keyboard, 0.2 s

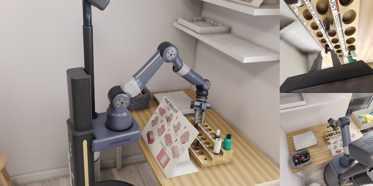R 393 873 1436, -9 88 -47, 97 18 17, 30. Base. Camera 1034, 2 44 90, 100 -4 0

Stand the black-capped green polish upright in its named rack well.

> a1 r5 w19 i1 q8 j2
